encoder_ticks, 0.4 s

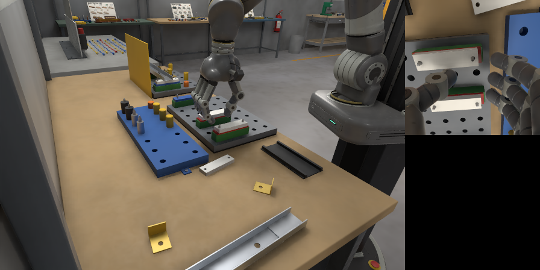R joints -6 15 2 111 -18 62 -23, 536 66 973, 2 0 -100, 97 26 1, 44, tips 0 -35 176, 30 33 178, 0 33 178, -30 33 178. Torso joints 699. Base. Camera 677 758 1282, -12 -87 -48, -99 12 3
1976,2213,2071,3316,1845,2756,1787,44,0,-35,176,30,33,178,0,33,178,-30,33,178,699,0,0,2048

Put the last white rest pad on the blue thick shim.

1992,2225,2128,3306,1836,2753,1523,44,0,-35,176,30,33,178,0,33,178,-30,33,178,699,0,0,2048
